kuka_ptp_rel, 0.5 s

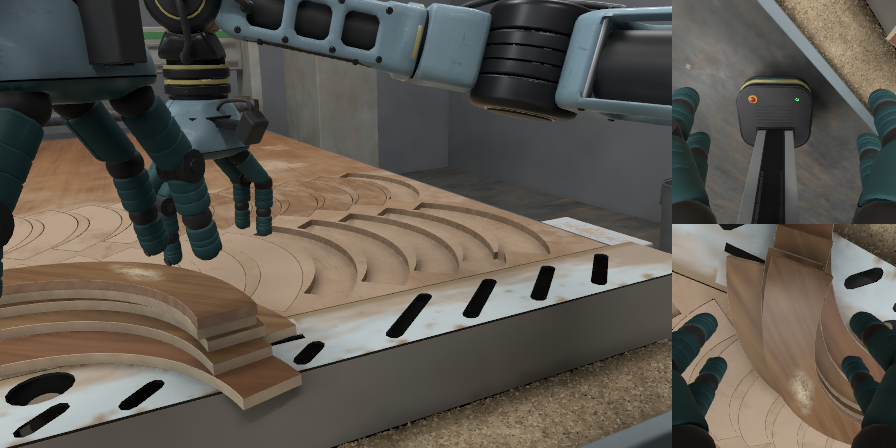R joints 93 39 -77 63 -96 102 134, 595 -299 926, 4 -1 -100, 35 94 1, 90, tips 19 -53 131, 19 53 131, -19 53 131, -19 -53 131. L joints 100 0 -73 66 -88 109 -22, 475 -48 993, 0 0 -100, 0 -100 0, 112, tips 19 66 131, 19 -66 131, -19 -66 131, -19 66 131. Torso joints 571. Camera 280 110 1079, 38 -88 -29, -92 -38 -4

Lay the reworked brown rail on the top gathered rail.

R: PTP_REL {A1 0.74, A2 6.17, A3 1.43, A4 12.02, A5 3.11, A6 2.81, A7 6.24}
R: GRIP(90.2)
L: PTP_REL {A1 -0.03, A2 0.00, A3 -0.02, A4 -0.13, A5 -0.03, A6 -0.03, A7 -0.14}
